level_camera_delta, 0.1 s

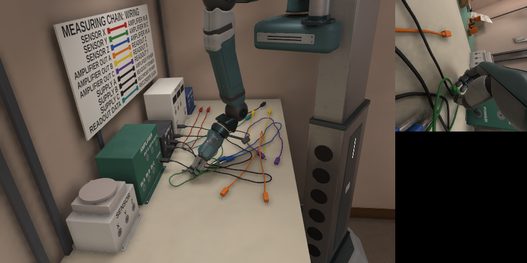R -53 549 836, -53 84 13, -43 -13 -89, 14, tips 15 36 122, 23 67 125, 6 63 124. Base. Camera 567, -4 44 90, 100 9 0

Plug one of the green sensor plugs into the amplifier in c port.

R501502503501500499486t504529486i498480494m499486494 B500500500
